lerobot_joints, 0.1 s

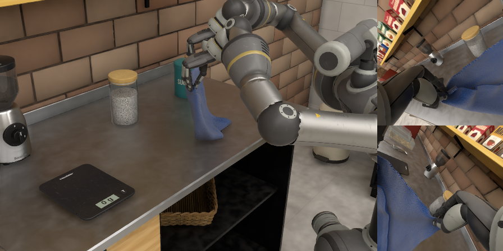R joints -9 117 66 112 83 -71 51, 677 -268 642, 13 -1 -99, 99 -2 13, 0, tips 12 29 104, 18 39 105, 3 38 105, -10 38 103, -24 40 92. L joints 130 13 -65 94 57 -98 62, 703 -59 643, 13 -2 -99, -98 17 -13, 0, tips 13 -30 104, 18 -41 105, 3 -39 105, -11 -39 102, -24 -40 92. Torso joints 125. Camera 794 1092 1093, -6 -89 -45, -100 7 1
{"right_j1.pos": -9.1, "right_j2.pos": 117.1, "right_j3.pos": 66.1, "right_j4.pos": 112.1, "right_j5.pos": 82.9, "right_j6.pos": -71.0, "right_j7.pos": 50.8, "right_grip.pos": 0, "right_thumb_x.pos": 12.2, "right_thumb_y.pos": 28.5, "right_thumb_z.pos": 103.9, "right_index_x.pos": 18.2, "right_index_y.pos": 39.1, "right_index_z.pos": 104.5, "right_middle_x.pos": 3.3, "right_middle_y.pos": 38.5, "right_middle_z.pos": 105.4, "right_ring_x.pos": -10.3, "right_ring_y.pos": 37.9, "right_ring_z.pos": 102.5, "right_little_x.pos": -23.5, "right_little_y.pos": 39.8, "right_little_z.pos": 91.6, "left_j1.pos": 130.3, "left_j2.pos": 13.1, "left_j3.pos": -65.1, "left_j4.pos": 93.9, "left_j5.pos": 57.1, "left_j6.pos": -98.4, "left_j7.pos": 61.5, "left_grip.pos": 0, "left_thumb_x.pos": 12.6, "left_thumb_y.pos": -30.0, "left_thumb_z.pos": 104.2, "left_index_x.pos": 17.9, "left_index_y.pos": -41.3, "left_index_z.pos": 105.2, "left_middle_x.pos": 3.1, "left_middle_y.pos": -38.7, "left_middle_z.pos": 105.5, "left_ring_x.pos": -10.8, "left_ring_y.pos": -38.6, "left_ring_z.pos": 102.2, "left_little_x.pos": -23.6, "left_little_y.pos": -40.1, "left_little_z.pos": 92.1, "t1.pos": 125.1}

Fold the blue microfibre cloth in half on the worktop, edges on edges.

{"right_j1.pos": -3.7, "right_j2.pos": 115.8, "right_j3.pos": 68.1, "right_j4.pos": 114.6, "right_j5.pos": 86.0, "right_j6.pos": -75.2, "right_j7.pos": 51.3, "right_grip.pos": 0, "right_thumb_x.pos": 17.1, "right_thumb_y.pos": 61.8, "right_thumb_z.pos": 86.4, "right_index_x.pos": 14.4, "right_index_y.pos": 20.7, "right_index_z.pos": 94.0, "right_middle_x.pos": 4.6, "right_middle_y.pos": 28.5, "right_middle_z.pos": 99.7, "right_ring_x.pos": -10.3, "right_ring_y.pos": 37.8, "right_ring_z.pos": 102.5, "right_little_x.pos": -23.5, "right_little_y.pos": 39.8, "right_little_z.pos": 91.6, "left_j1.pos": 133.8, "left_j2.pos": 13.3, "left_j3.pos": -62.2, "left_j4.pos": 97.2, "left_j5.pos": 59.3, "left_j6.pos": -102.9, "left_j7.pos": 63.3, "left_grip.pos": 0, "left_thumb_x.pos": 17.3, "left_thumb_y.pos": -64.2, "left_thumb_z.pos": 85.2, "left_index_x.pos": 14.9, "left_index_y.pos": -21.3, "left_index_z.pos": 94.2, "left_middle_x.pos": 4.3, "left_middle_y.pos": -27.8, "left_middle_z.pos": 98.6, "left_ring_x.pos": -10.8, "left_ring_y.pos": -38.8, "left_ring_z.pos": 102.2, "left_little_x.pos": -23.5, "left_little_y.pos": -40.4, "left_little_z.pos": 92.0, "t1.pos": 124.8}
